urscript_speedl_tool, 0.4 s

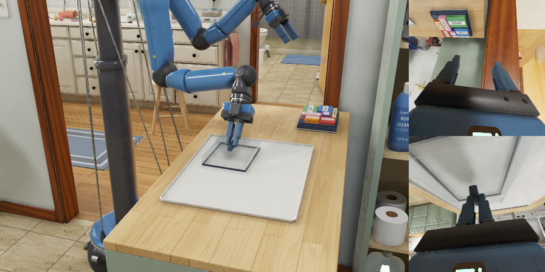R 76 553 1248, -22 80 -56, 93 0 -37, 13. L 338 324 1756, 54 77 -35, 55 0 84, 70. Base. Camera 611, -1 39 92, 100 2 0

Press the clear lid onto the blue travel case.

speedl(in_tool([-0.038, 0.019, -0.091, -0.32, 0.00, -0.42]), a=5) # right
rq_move(255) # right
speedl(in_tool([0.000, 0.000, 0.000, 0.00, 0.00, 0.00]), a=5) # left
rq_move(65) # left
set_base([0.000, 0.000, 0.000])
